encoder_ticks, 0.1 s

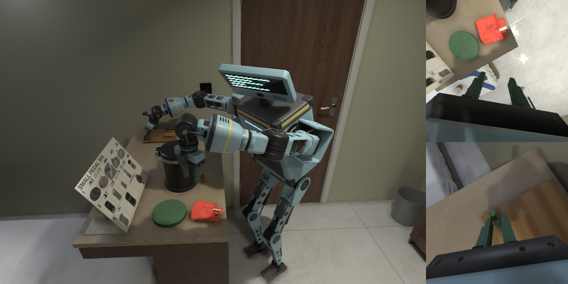R joints 109 74 -102 60 -102 53 -142, 525 -742 944, 35 -35 -87, -71 -71 0, 20. L joints 134 20 -95 51 105 -106 -130, 608 202 1203, 1 0 -100, -30 95 0, 50. Torso joints 455. Base. Camera 892 896 1773, -42 -76 -50, -86 50 -5
3291,2887,889,2726,891,2657,432,20,3573,2273,969,2633,3244,844,574,50,455,0,0,2048

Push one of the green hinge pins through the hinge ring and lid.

3291,2889,888,2732,883,2656,439,0,3573,2273,969,2633,3244,844,575,50,455,0,0,2048
